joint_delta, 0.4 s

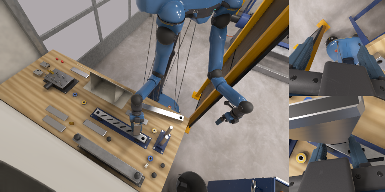R joints 60 -11 116 21 -76 -37, 342 -514 933, 54 -24 -81, -40 -92 1, 47. L joints -17 33 76 0 -109 -2, 598 54 992, 0 0 -100, -33 -95 0, 94. Torso joints 765. Base. Camera 616 -702 1884, -43 33 -84, 48 87 9

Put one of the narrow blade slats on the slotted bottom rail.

R500501497501495502487 B500500500
